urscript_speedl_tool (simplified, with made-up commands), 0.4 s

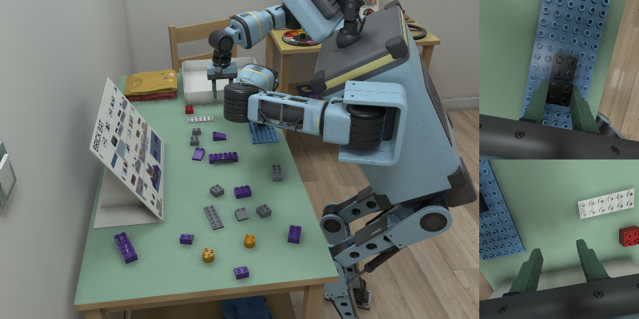R -74 805 1587, 0 100 0, -99 0 -13, 48. L 69 857 1482, -4 95 30, 99 0 12, 30. Base. Camera 893, -1 57 82, 100 1 0

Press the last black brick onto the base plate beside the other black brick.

right: speedl(in_tool([0.000, 0.000, 0.000, 0.00, 0.00, 0.00]), a=5)
right: rq_move(143)
left: speedl(in_tool([0.001, -0.001, 0.014, 0.00, 0.00, 0.00]), a=5)
left: rq_move(255)
set_base([0.000, 0.000, 0.000])
